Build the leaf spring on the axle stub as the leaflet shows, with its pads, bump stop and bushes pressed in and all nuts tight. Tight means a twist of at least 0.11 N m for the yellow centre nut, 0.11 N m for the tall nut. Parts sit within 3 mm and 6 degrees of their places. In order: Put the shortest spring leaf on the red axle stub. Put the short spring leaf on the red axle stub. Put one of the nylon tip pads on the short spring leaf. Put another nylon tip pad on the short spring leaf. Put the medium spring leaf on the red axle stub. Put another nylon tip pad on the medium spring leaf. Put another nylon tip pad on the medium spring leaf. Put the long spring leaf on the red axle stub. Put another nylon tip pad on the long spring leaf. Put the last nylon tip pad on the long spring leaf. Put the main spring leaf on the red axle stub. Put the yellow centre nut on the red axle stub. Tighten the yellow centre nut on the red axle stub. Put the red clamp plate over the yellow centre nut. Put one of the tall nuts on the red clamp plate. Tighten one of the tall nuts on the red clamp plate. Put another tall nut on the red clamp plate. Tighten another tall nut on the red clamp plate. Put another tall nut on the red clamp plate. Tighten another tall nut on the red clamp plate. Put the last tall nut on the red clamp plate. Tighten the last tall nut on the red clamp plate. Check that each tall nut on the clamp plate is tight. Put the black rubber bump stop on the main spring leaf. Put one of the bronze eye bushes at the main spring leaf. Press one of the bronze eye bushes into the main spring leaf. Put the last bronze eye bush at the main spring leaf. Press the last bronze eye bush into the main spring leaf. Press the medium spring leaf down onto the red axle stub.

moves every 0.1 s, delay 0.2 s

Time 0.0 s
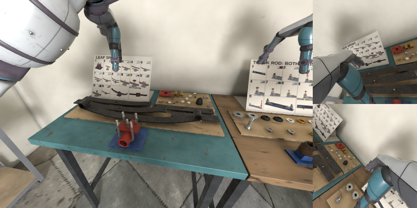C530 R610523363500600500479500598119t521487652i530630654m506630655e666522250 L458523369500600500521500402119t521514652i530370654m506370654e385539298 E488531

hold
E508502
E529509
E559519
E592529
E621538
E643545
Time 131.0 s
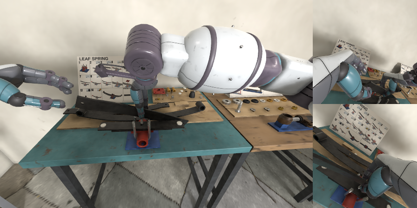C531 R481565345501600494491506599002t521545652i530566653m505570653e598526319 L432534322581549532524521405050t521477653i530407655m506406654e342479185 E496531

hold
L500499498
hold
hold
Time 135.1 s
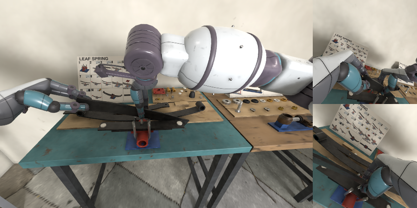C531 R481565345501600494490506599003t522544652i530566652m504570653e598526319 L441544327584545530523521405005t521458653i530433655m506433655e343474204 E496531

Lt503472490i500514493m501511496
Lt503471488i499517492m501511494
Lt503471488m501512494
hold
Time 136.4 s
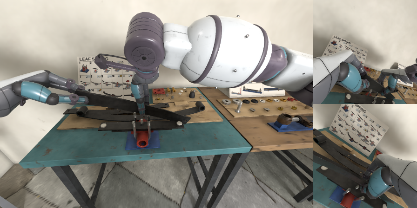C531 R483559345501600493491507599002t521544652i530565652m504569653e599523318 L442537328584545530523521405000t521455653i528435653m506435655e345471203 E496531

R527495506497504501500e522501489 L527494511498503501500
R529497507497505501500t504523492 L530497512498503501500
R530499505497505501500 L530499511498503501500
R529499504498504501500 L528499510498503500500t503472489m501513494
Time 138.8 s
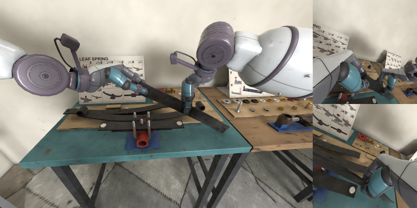C531 R526565351493598482509518598002t521542653i529563652m504568652e633532296 L484540345585552508503510401000t521455653i527434653m505436655e371455247 E496531

R500500500t500499500i500501500
Ri500501500m500502500
Rt500498500i500503500m500503500 Lt502472488i502516493
Rt500494500i500510501m500509501
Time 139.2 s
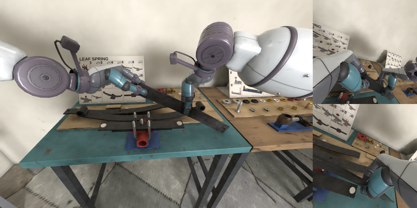C531 R526565352493598482510519598006t520540653i529564652m503569653e633532296 L484540345585552508503510401000t521455653i527434653m505436654e371455248 E496531

R501499499t501491500i500515502m501512501
R501495500t501490500i501517502m502513501 Li499515494m502512493
R502491500t501490500i501515501m502512501
R503487500t500490500i501514501m501512501
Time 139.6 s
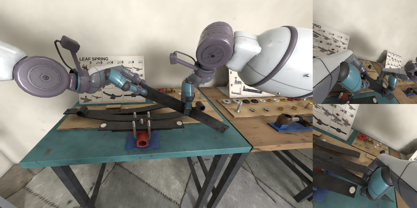C531 R526565351493598482510519598024t521533653i529576654m504579654e633532296 L484540345585552508503510401000t521455653i531434654m505436654e371455248 E496531

R504485501t500490500i500513500m501512500e501491498
R503484501t500489500i500512500m501511500
R503485501t500489500i500511500m500511500
R503487501t500490500i500510500m500510500
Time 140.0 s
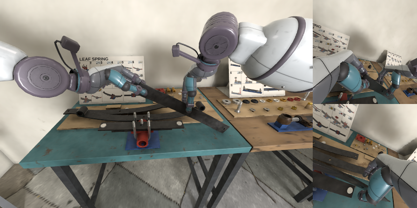C531 R527560352493598482510519598052t521521653i530594655m505595654e633530295 L484541345585552508503510401000t521455653i529434654m505436654e371455248 E496531

R504489501
R504492501501499502500
R504494501502499504500
R504497501502500505500 L500498502500501500500
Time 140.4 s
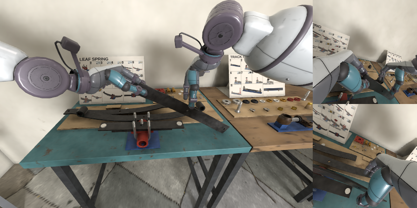C531 R528555352493598482510519598075t521510653i530605655m506606654e634527295 L484541345585552508503510401000t521455653i529434654m505436654e371455248 E496531

R503499501502500505500 L500498505499502500500
R502500501502499505500 L500499512499503500500
R502501501502499506500 L500499518498503500500
R503502502502499506500 L500500521494502500500
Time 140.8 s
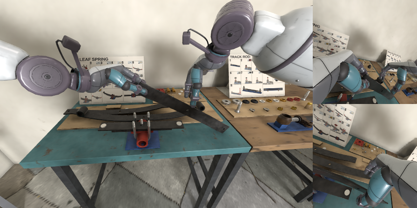C531 R529554353486598485508516598075t521510653i530606655m506606654e637529292 L484540346585552506501509400000t521455653i529434654m505436654e369457249 E496531

R503502502502499506500 L501499521490501500500
R504501502503500506500 L501499521489500500500
R504501502503500506500 L501499521489499501500
R504500502502499505500 L502498518488498501500
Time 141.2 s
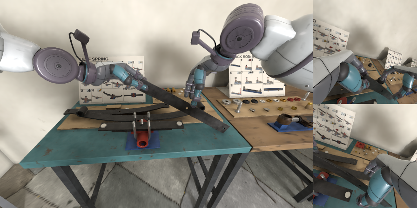C531 R530554354478597488505514599075t521510653i530606655m506606654e641532288 L484541355585552498499499400000t521455653i529434654m505436654e363468255 E496531

R504500501502499505500 L502497514488497501500
R503500501503500506500 L500498509489495501500t501472489m502513492
R503501501503500506500 L500499505489494502500e513488502
R503500501502499506500e509503488 L500498503489493502500e511490501
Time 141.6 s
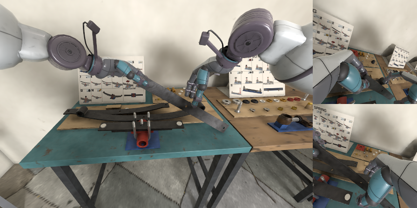C531 R531554355471595491503511599075t521510653i530606655m506606654e644534283 L485540362585552492502481402000t521455653i529434654m505436654e362473261 E496531

R503501501502499505500 L499499503489493502500
R503500502503500505500 L499499504489493501500e507494503
R503501501503500506500 L499500503488493501500e504499505
R503501502502499506500 L498500503488494502500e503502506
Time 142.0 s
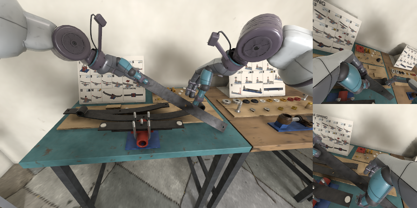C531 R532554356464593494502507600075t521510653i530606655m506606654e648536279 L485540363585552492513465407000t521455653i530434654m508436654e367468262 E496531

R503502501502499506500 L499500503489494502500e503503506
R503501501503500506500 L499500503489493501500e501505507
R503501501503500506500 L499501502489493501500e500506507
R502501501502499505500 L499500501489494501500e501507509
